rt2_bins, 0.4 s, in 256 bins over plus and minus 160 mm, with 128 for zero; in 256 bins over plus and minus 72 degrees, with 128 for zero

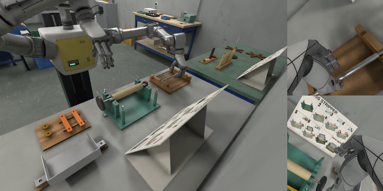R 560 -42 302, 0 0 -100, 100 0 0, 104, tips 9 -10 133, 25 112 135, 7 113 135, -11 113 131. L 592 482 74, -35 1 -94, -94 0 35, 28, tips 15 -29 134, 25 -73 135, 6 -73 135, -11 -74 132. Base. Camera 1074 -295 554, -55 56 -62, 67 74 7

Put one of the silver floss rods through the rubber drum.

0 128 128 128 128 128 128 0 128 128 128 128 128 128 128 128 128 128 128 128 123 128 112 128 128 128 208 129 124 128 128 130 128 128 131 128 128 133 128 128 128 128
